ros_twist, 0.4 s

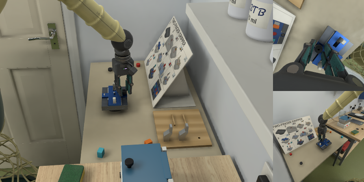R 711 -7 37, 0 0 -100, -98 -18 0, 30. Camera 578 -1078 774, 14 81 -57, 98 -18 0

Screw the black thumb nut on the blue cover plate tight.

twist: {linear: {x: -0.001, y: -0.002, z: -0.001}, angular: {x: 0.00, y: 0.00, z: 1.57}}
gripper: {position: 0.030}
